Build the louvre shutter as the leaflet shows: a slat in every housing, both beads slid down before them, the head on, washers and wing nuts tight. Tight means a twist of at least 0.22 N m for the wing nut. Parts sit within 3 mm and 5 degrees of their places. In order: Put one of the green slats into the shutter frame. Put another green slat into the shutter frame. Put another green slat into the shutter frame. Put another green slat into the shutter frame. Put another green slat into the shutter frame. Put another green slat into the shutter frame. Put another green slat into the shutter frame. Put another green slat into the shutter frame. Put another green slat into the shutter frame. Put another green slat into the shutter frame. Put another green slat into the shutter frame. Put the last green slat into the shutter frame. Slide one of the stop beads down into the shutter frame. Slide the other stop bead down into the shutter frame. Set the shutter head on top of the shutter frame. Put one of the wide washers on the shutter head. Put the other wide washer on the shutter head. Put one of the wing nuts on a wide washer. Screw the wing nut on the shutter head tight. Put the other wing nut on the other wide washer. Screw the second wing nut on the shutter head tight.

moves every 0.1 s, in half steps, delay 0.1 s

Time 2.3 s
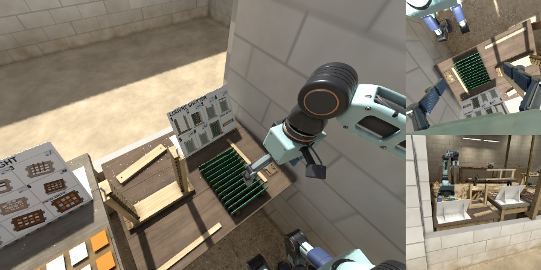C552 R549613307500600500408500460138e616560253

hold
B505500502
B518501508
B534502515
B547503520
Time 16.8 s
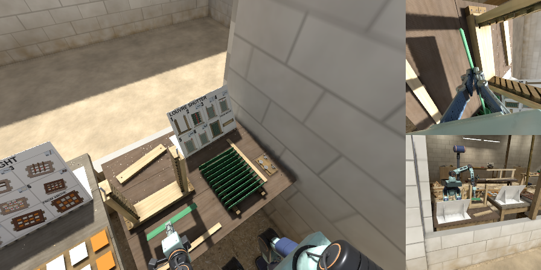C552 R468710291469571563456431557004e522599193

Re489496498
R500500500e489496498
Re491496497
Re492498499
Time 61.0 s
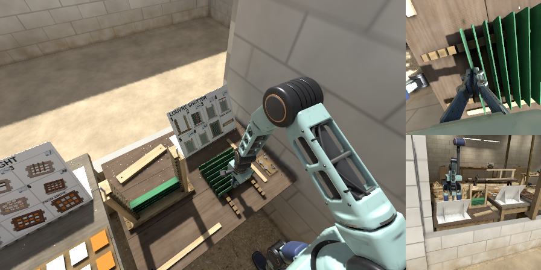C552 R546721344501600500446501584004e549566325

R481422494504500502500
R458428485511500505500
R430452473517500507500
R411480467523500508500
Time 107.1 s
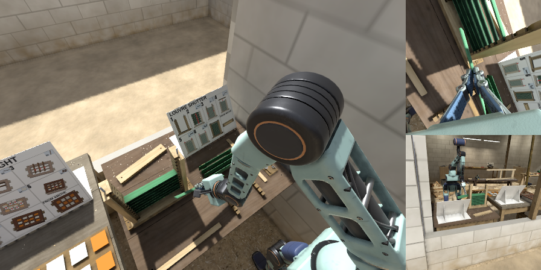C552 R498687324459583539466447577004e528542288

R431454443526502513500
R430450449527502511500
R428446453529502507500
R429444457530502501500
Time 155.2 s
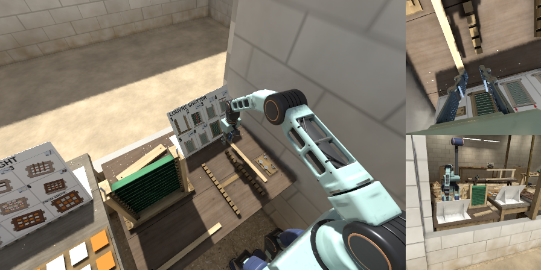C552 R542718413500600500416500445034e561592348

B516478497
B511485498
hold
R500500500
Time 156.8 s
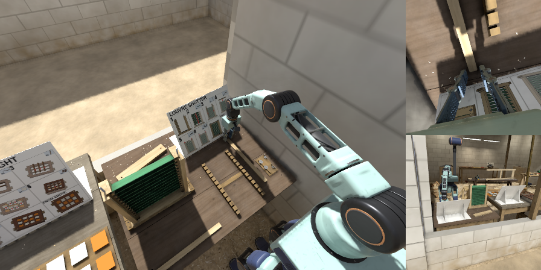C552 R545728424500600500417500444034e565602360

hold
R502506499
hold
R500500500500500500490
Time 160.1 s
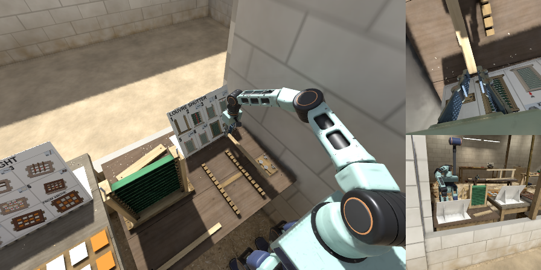C552 R545718424500600500417500444021e595608365

R490456490509498506500e550478502
R484428480514496510500e560438502
R480414475515496511500
R478410472516494513500e558422492
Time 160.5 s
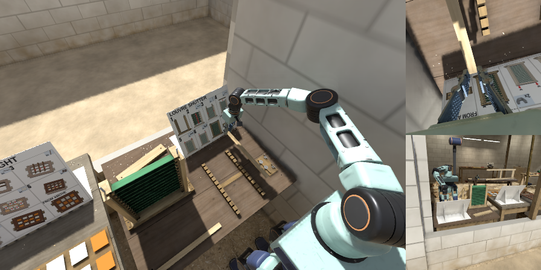C552 R543710422496600507418501443021e605604364

R477404470519494513500e554424487
R476400468521494512500e546422482
R474400469521494512500e537422479
R473400468521492512500e536426475
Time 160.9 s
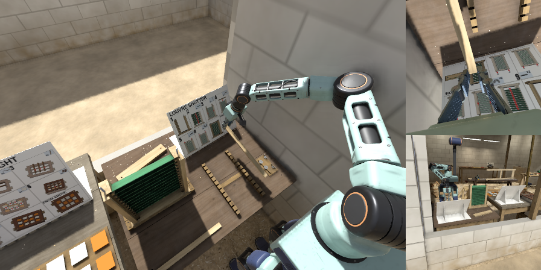C552 R538689416487597523420503440021e617586361

R476402468521492512500e529430472
R482398471521494512500e527430469
R494500499500498503500
hold
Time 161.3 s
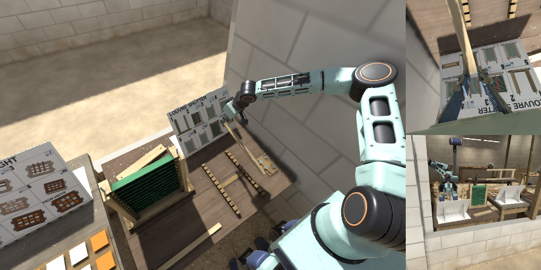C552 R534678412482594531421505438021e620578359

hold
hold
hold
R503502500e492488499
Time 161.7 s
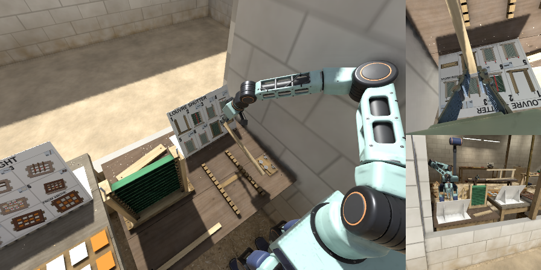C552 R534677411481593531422505438021e621577358

Re485474496
hold
R503502500e477462494
Re478460493
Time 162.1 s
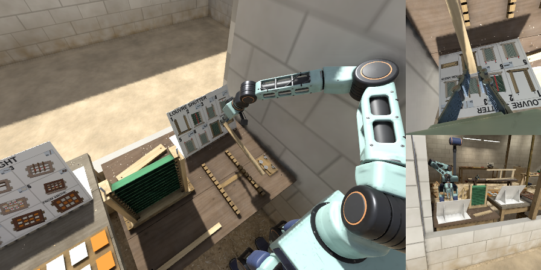C552 R534678411481593531422505438021e620576358

R498496501e511518502
hold
R501500502e498502501
R499500498e475458493
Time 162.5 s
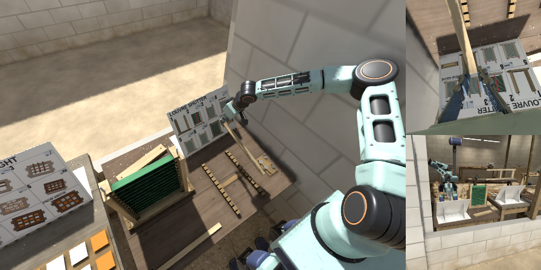C552 R534677412481593531422505438021e620576358

R498502497e455436488
Re445430484
R499500498e441434482
R502500499499498498500e440444481
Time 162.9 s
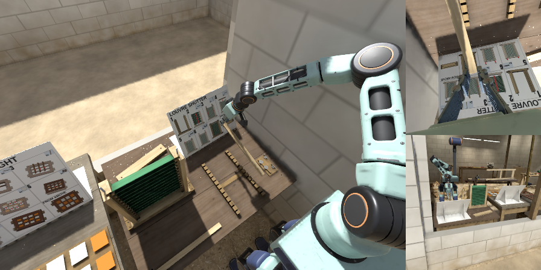C552 R534678412481593532422505438021e611564356

Re442452480
Re444458478
R500500500e444464478
Re455476485
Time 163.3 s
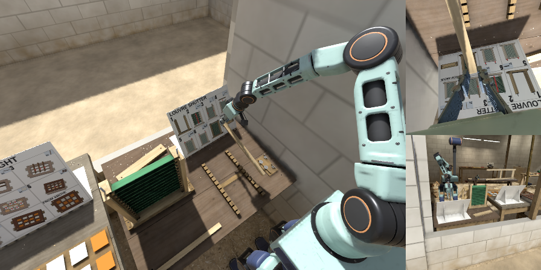C552 R534678412481593531422505438021e599553352

hold
hold
hold
hold
B497502500
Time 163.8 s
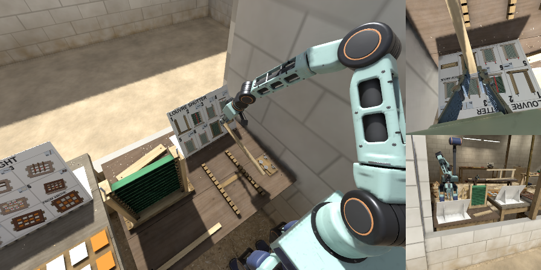C552 R534677412481593531422505438021e593550350

B489507500
B479514500
B468521500
B460526501
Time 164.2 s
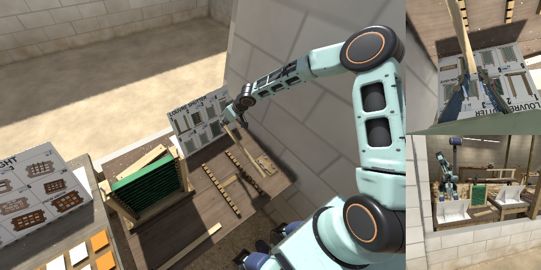C552 R534678407481593531422505438021e593550345

B454530501
B451533500
B449535500
B451533501
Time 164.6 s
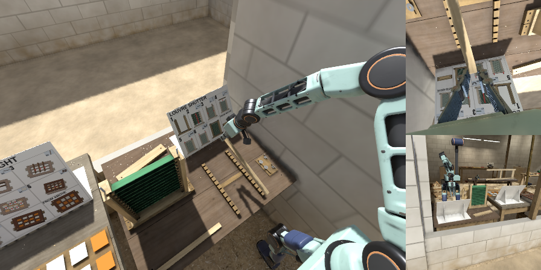C552 R533678383481593531422505437021e593550322

B455530501
B461526500
B468521500
B478514500
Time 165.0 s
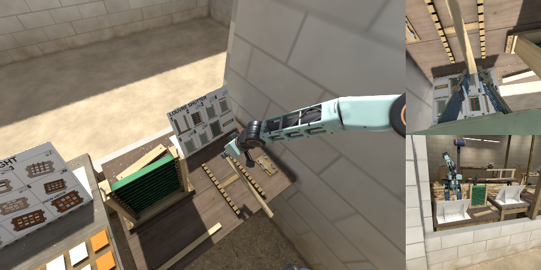C552 R532677359481593531422505437021e592550298

B489507500
hold
hold
hold
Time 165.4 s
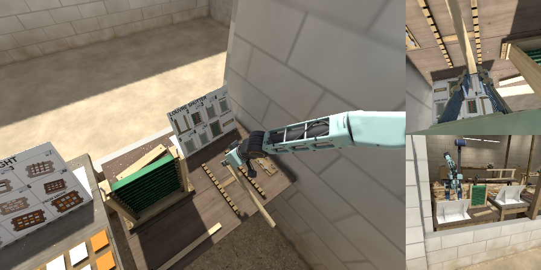C552 R532677352481593531422505437021e591550290

hold
R498494497
R490472485501496509500
R479446470504492519500
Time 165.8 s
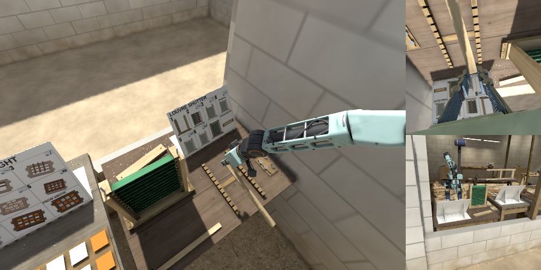C552 R532677352481593531422505437021e592550291

R474428462506492525500
R470422457505490528500
R466418455506488530500
R466414455509488530500
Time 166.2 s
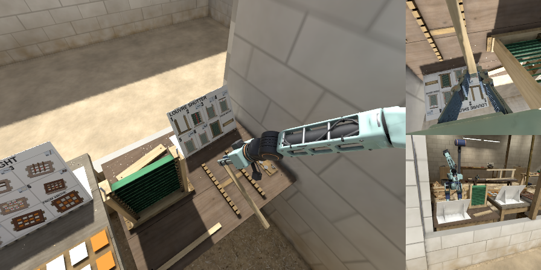C552 R526663345463587534426495433021e598539282

R465412454511488529500
R464410455511488529500e523456445
R464410455513488530500e507454439
R462414453514490527500e498458441
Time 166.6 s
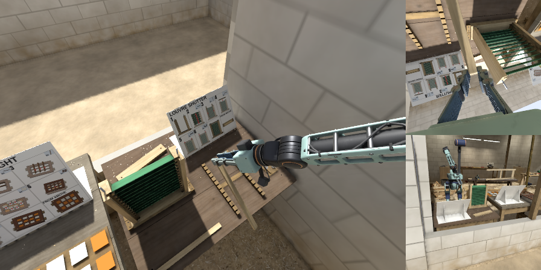C552 R519643336443573537434486426021e604529270

R463410460520490525500
R462410463523490523500
R462414470528494519500
R465420478532496514500
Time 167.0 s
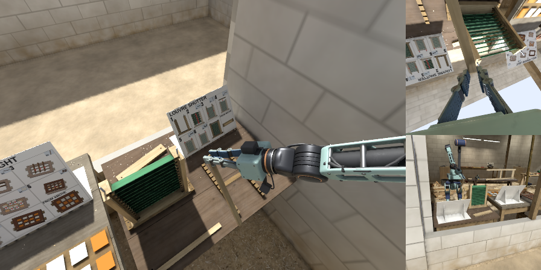C552 R511624327428556542442486420021e600519256

R469432487533500506500
R472436495536504502500
R467432498536510502500
R463424499534512503500
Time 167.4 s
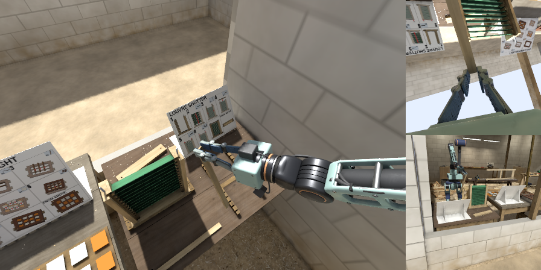C552 R504608324425539554443504418021e593514243

R460414501529514507500
R457406501524516510500
R455404502520516511500
R455406502515516511500
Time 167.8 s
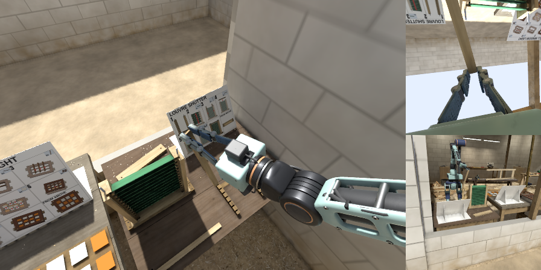C552 R495590324430523568435519427021e588512233

R455404502510516515500
R455404502506516515500
R455404502506516515500
R455408502507516514500
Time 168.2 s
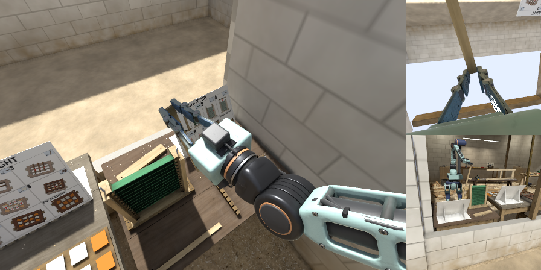C552 R485569324437511577425518437021e586511228

R456428504507516514500
R463456504505514514500
R477492506
R488514504
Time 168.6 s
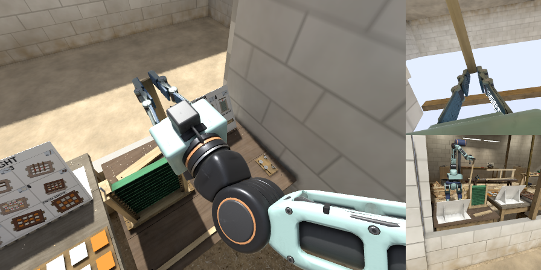C552 R476554325446501584417513446021e582512231

R497516502
hold
hold
hold
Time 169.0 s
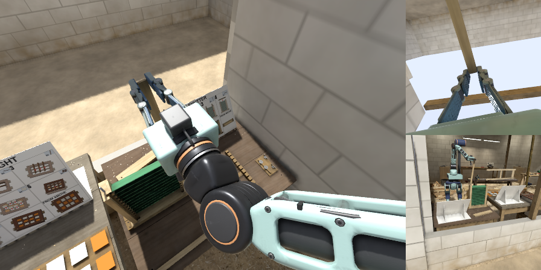C552 R474556326446500584416512447021e581513234

R505502504
R509506506
R505510507
R498510504e498504518
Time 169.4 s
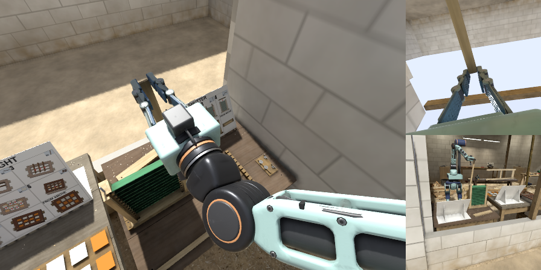C552 R475557326446501584416512447021e581512234

R497508502e499504516
hold
hold
hold
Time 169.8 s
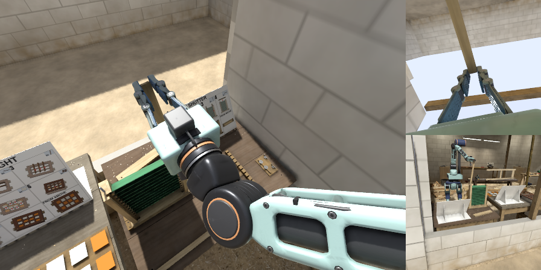C552 R475558327447500584416512447021e581513237

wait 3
R498502501
R497506502
R495510503
R495510503501500502500
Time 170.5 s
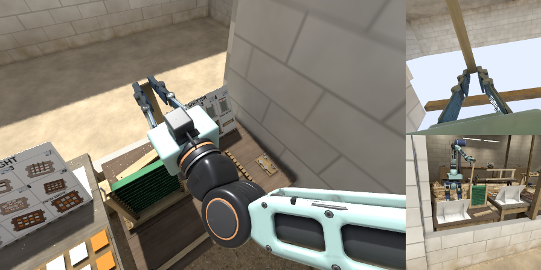C552 R475559327447501584416512447021e580513237

R497510502
R497512502
R500516503
R502520503
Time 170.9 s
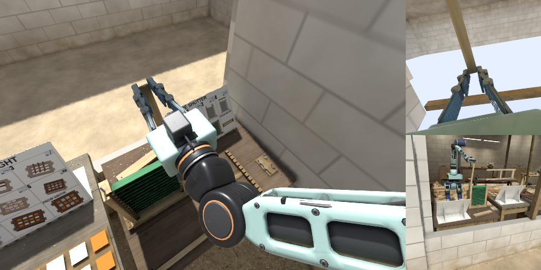C552 R474560327447499584416512447021e579514240

R503522505
hold
hold
hold
R501506504
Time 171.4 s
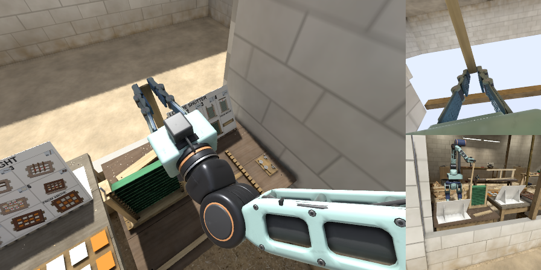C552 R474560327446497584416512447021e579514241

R501490504
R501480494
R503472483
R501482484
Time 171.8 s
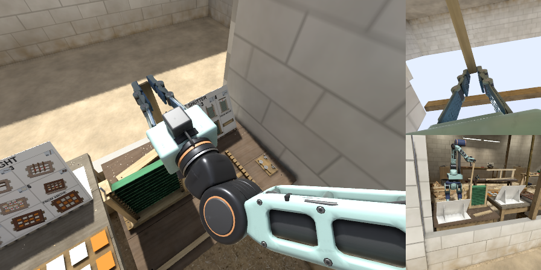C552 R474558328447500585416512447021e580513238

hold
hold
hold
hold
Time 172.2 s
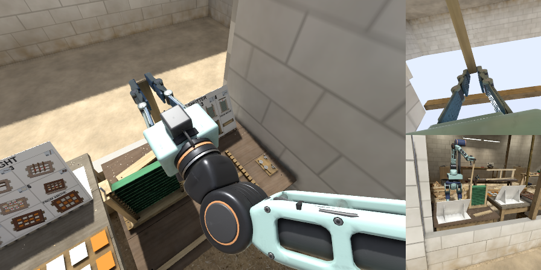C552 R474556326446500584416512447021e581513235

R501504509
R500510517
R500512514
R501510504
